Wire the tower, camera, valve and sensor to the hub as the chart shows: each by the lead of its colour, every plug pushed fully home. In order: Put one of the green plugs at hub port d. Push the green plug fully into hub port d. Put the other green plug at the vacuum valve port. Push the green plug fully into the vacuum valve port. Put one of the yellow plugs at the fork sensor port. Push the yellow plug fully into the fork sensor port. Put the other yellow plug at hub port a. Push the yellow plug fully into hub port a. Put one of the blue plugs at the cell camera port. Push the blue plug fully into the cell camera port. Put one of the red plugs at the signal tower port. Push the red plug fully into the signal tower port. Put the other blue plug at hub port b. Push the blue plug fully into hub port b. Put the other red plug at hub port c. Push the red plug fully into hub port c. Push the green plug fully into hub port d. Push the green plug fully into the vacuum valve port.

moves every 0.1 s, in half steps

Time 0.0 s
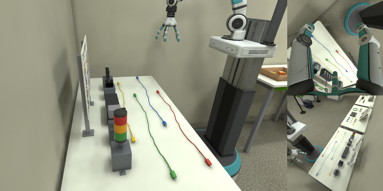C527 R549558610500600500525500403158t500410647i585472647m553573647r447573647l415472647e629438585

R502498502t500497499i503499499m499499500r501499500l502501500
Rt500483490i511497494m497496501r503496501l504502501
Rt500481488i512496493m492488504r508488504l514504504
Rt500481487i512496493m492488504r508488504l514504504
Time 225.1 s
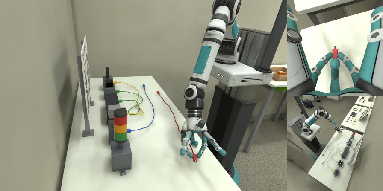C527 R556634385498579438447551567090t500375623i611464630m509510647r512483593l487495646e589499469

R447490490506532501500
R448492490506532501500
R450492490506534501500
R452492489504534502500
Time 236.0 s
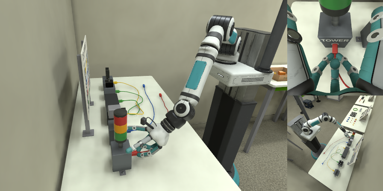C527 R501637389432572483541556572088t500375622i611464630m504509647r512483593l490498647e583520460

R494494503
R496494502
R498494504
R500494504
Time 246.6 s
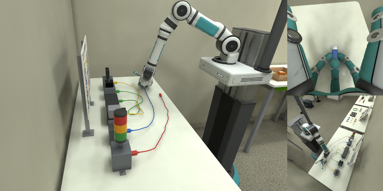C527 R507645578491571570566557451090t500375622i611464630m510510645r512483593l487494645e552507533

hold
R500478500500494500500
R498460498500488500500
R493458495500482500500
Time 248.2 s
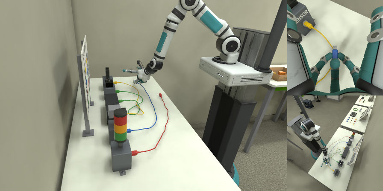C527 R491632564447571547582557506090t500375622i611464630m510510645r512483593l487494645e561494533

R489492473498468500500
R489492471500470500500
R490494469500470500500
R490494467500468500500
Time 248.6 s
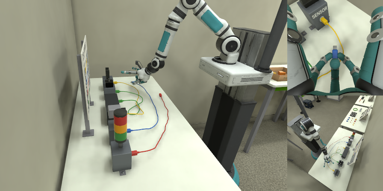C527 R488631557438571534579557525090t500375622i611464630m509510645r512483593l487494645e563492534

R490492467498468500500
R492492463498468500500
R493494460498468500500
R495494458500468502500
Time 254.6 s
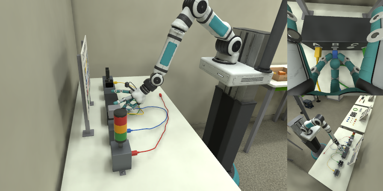C527 R477636472430571488542553574091t500375622i611464630m508512645r512483593l486496645e563501499

hold
hold
Rm503505500l494498500
hold
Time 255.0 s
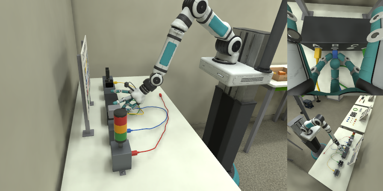C527 R477636472430571488541553574091t500375622i611464630m509512645r512483593l486495645e562501499

Rm503505500l494499500
Rm504505500l494498500
Rm502502501l498499501
Rm500500501
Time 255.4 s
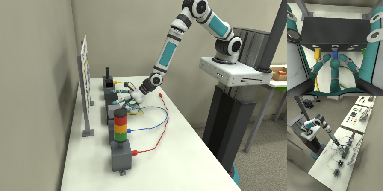C527 R476636472430571488541553574096t500375622i611464630m513518646r512483593l479493645e562501499

hold
Rl501500501
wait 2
R509498505498500500500
R517500506496498498500
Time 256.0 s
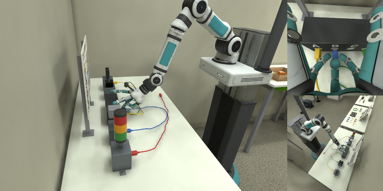C527 R477636472430570488541554574095t500375622i611464630m512516646r512483593l480493647e562501499

R521502510494498499500
R521502510494498499500
R521502510494498499500
R517502508494500499500
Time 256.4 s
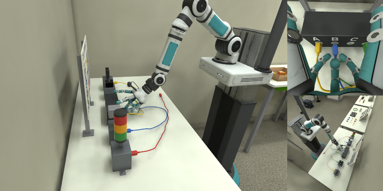C527 R481637473431571484541556572095t500375622i611464630m512516646r512483593l480493647e563499500

R511502507496500498500
hold
R502498502
hold
Rm497495500l506502500
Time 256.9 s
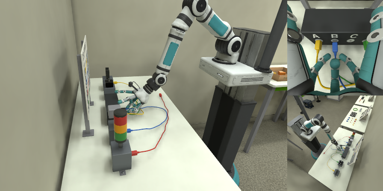C527 R482637473432571483541557571095t500375622i611464630m512516646r512483593l480493647e563499501

hold
Rm497495500
Rm496495500l506502500
Rm496495499l506502499
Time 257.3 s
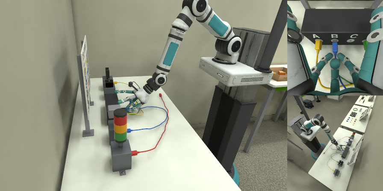C527 R482637473432571483541557571090t500375622i611464630m508511647r512483593l487496647e563499501

Rm496495499
Rm496495499l506502498
Rm496495499l505502499
Rl505502499
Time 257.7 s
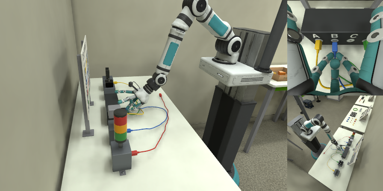C527 R483637474432571483541557571088t500375622i611464630m506508647r512483593l490497647e563499501

Rm495494498l506503499
Rm494492495l507503497
Rm493490493l510504495
Rm494491494l511504493
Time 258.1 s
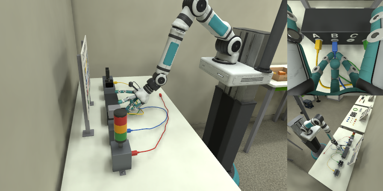C527 R483637474432571483541557571087t500375622i611464630m505507648r512483593l491496648e563499501

Rm495492494l511505493
hold
R496496500
R494496501
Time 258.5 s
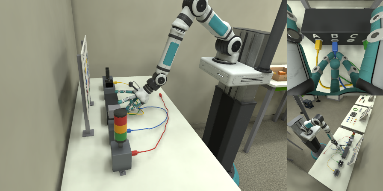C527 R482637473432571483541557571088t500375622i611464630m506507647r512483593l492497647e563499501

R494496501
R492496501
R492496499
R492496499
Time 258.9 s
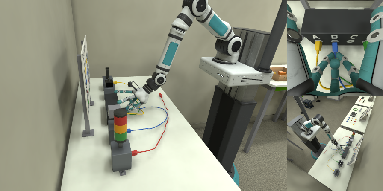C527 R482637473432571483541557571088t500375622i611464630m506508648r512483593l491498647e563499501

R492496499
R490496501
R490496499
R488494499
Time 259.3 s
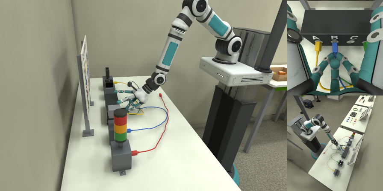C527 R481637473432571483541557571088t500375622i611464630m506509648r512483593l491499647e562500501

R488494499
R488494499
R488496497m497492495l506497497
R486496498m496489493l507495496
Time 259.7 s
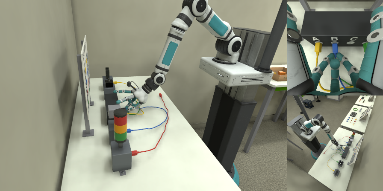C527 R480637473432571483541557571089t500375622i611464630m506509648r512483593l491499647e562500501

R486496498m495488493l508493496
R488494499m496488493l511494494
R488492499m496488493l514496493
R486492500l513496494
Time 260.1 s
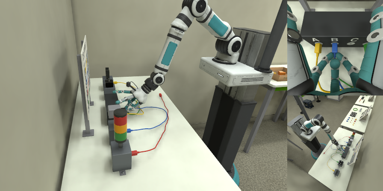C527 R480637473433572483542556571087t500375622i611464630m505507646r512483593l490496647e562500501

R484490498
hold
R482490498
R479490496
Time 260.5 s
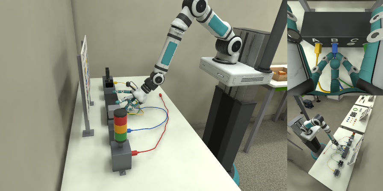C527 R480637473433572483542556571087t500375622i611464630m505508646r512483593l490496647e562500501

Rm498497499l506503498
Rm498494498l508503497
Rm498491497
Rm501487495l512497495
R486496500m500485494l514495494
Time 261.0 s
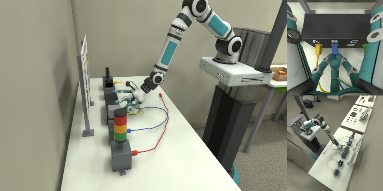C527 R479636473433572483542556571089t500375622i611464630m503511648r512483593l487501648e562500501

R490496499m500484493l515495493
R492496501
R494496501
R494494501
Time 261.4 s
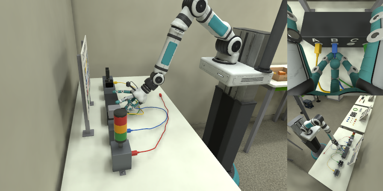C527 R480637473433572483542556571087t500375622i611464630m505507647r512483593l490497647e562500501

R496494500
R500494502
R502494502
R502494502m496500498l504505497
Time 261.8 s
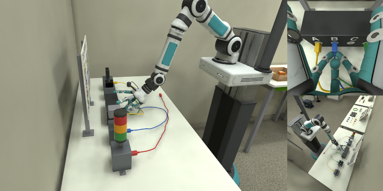C527 R481637473432571483541557571087t500375622i611464630m507504647r512483593l492494647e562500501

R504496504m493501497l506509495
R506496503m491502497l508512493
R509498505m490499495l509512492
Rm488496493l510510492
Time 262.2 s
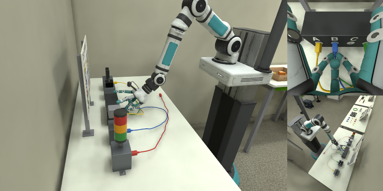C527 R481637473431571483541557571088t500375622i611464630m505509647r512483593l490499647e562500501

Rm489493493l510508493
hold
Rm503505500l494498500
hold
hold
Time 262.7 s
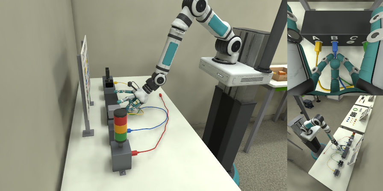C527 R481637473431571483541557571091t500375622i611464630m506513646r512483593l486498646e563499501

Rm504504500l495498500
Rm505504500l495497500
Rm505504500l495496500
Rm504503500l495496500
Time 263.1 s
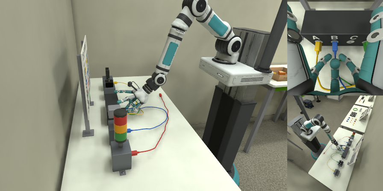C527 R481637473432571483541557571095t500375622i611464630m511517646r512483593l481495646e563499501

hold
hold
hold
R513474505
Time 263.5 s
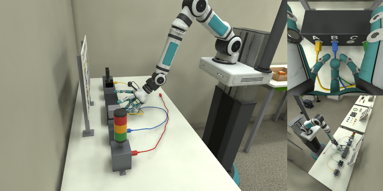C527 R482637473432571483541557571096t500375622i611464630m513518646r512483593l479493646e563499501

R525452507498500502500
R542444515496508502500
R555454526496518498500
R558464532494524497500
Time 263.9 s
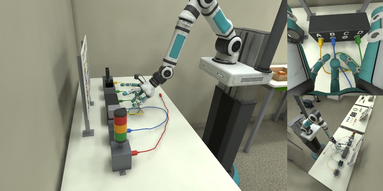C527 R491626477430570487547559566096t500375622i611464630m513518646r512483593l478493646e570490503

R556476534494530497500
R553488536494534499500
R549494537496534498500
R543498539498534498500
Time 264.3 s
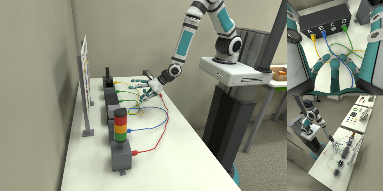C527 R502624485430571500562561550096t500375622i611464630m513518646r512483593l478493646e577484502

R539500542498534498500
R539502542498534498500
R539500544500534498500
R538502546502534498500
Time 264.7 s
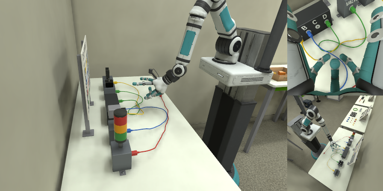C527 R510624494433572517573560532096t500375622i611464630m513518646r512483593l478493646e580483500

R533502544500534500500
R531502545500534500500
R530502547502534500500
R529502545502534500500
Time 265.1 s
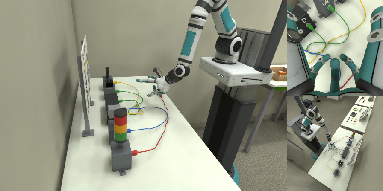C527 R517625504439572533579560513096t500375622i611464630m513518646r512483593l478493646e580482499

R529502543502534500500
R527502541502534500500
R527504541502534500500
R527504539502534500500
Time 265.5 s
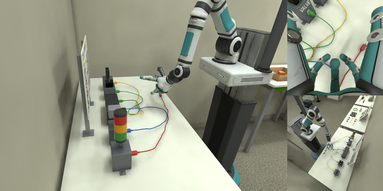C527 R523626513449572548579560493096t500375622i611464630m513518646r512483593l478493646e580483499

R524504535500532500500
R522504536500532500500
R522508536502534498500
R520510536502534498500
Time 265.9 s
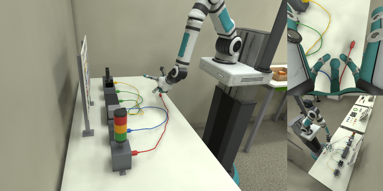C527 R528628521463572559576560474096t500375622i611464630m513518646r512483593l478493646e577485499

R520512534502532498500
R520514534500532498500
R520516536502532498500
R520520538502528498500
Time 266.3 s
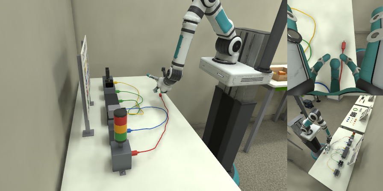C527 R532631528479571567569559458096t500375622i611464630m513518646r512483593l478493646e573488500

R520522538502526496500
R521526540503520494500
R521526540503512494500
R515516526502506496500
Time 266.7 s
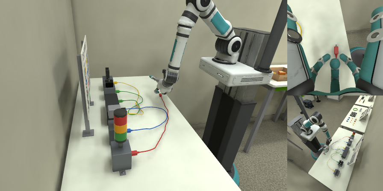C527 R537637536491571570565558450096t500375622i611464630m513518646r512483593l478493646e567493502

hold
hold
hold
R501508506
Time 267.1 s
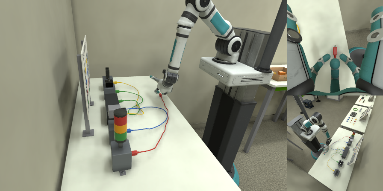C527 R537637536491571570565557450096t500375622i611464630m513518646r512483593l478493646e566494502

R499518512
R500524514
R500526514
R502524514
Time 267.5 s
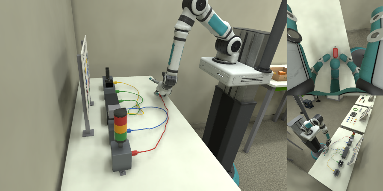C527 R537643539492571570565557450096t500375622i611464630m513518646r512483593l478493646e563498503

R501522512
R501512508
hold
hold
Rm497495500l506502500
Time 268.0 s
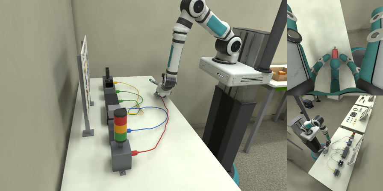C527 R537645540491571570565557450096t500375622i611464630m513518646r512483593l478493646e561501503

hold
hold
Rl503501500
hold
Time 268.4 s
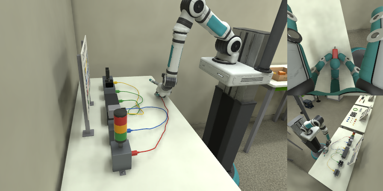C527 R537645540491571570565557450092t500375622i611464630m510513646r512483593l484495647e561501503

hold
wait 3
Rm494491495l511503495
Rm493490493l512504493
Rm493490493l512504493
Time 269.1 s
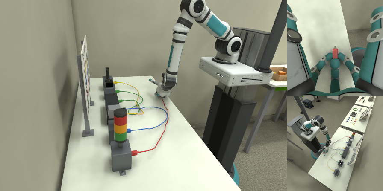C527 R537645540491571570565557450091t500375622i611464630m510510645r512483593l487494645e561501503

Rm491491493l511505493
Rm491493494
hold
hold
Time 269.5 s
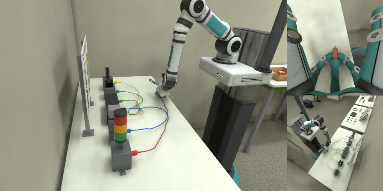C527 R537645540491571570565557450091t500375622i611464630m510510645r512483593l488494645e561501503

hold
hold
R502478498
R503458494500498500500
R503446492
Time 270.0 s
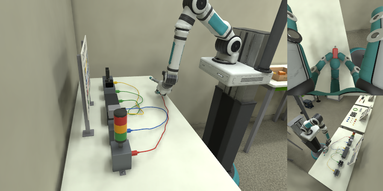C527 R537639539491571570566557451091t500375622i611464630m510510645r512483593l488494645e564497503

R501440490500496500500
R497436490500492498500
R491434489500488498500
R481442490500480500500
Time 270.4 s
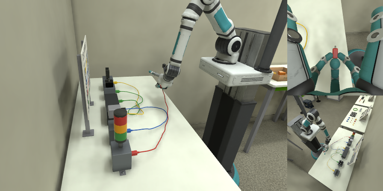C527 R535626536486571569569557456091t500375622i611464630m510510645r512483593l488494645e573486505

R471456489500474500500
R465468492500470500500
R463474492500468500500
R463478494500468500500
